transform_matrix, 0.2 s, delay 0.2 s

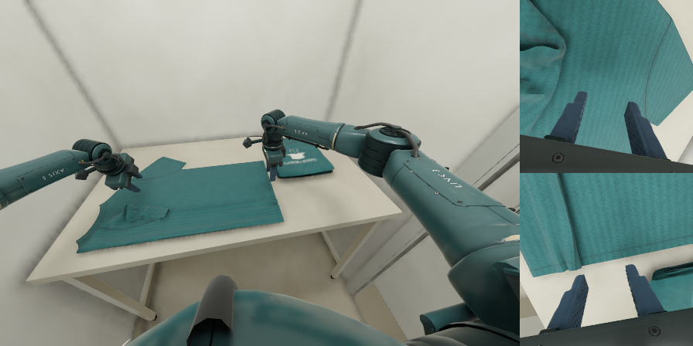R 595 -152 114, 0 0 -100, 100 0 0, 45. L 656 345 98, 39 -1 -92, 92 -1 39, 45. Base. Head -11 41. Camera 112 -16 550, 74 -14 -65, -19 -98 0
right matrix: -0.001 1.000 -0.002 0.595 1.000 0.001 0.001 -0.152 0.001 -0.002 -1.000 0.114; gripper: 0.045
left matrix: 0.010 0.921 0.390 0.656 1.000 -0.008 -0.006 0.345 -0.002 0.390 -0.921 0.098; gripper: 0.045
base: 0.000 0.000 0.000
head: -0.192 0.713

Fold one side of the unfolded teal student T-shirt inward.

right matrix: -0.001 1.000 -0.002 0.596 1.000 0.001 0.001 -0.153 0.001 -0.002 -1.000 0.114
left matrix: 0.010 0.981 0.193 0.606 1.000 -0.010 -0.002 0.347 0.000 0.193 -0.981 0.090
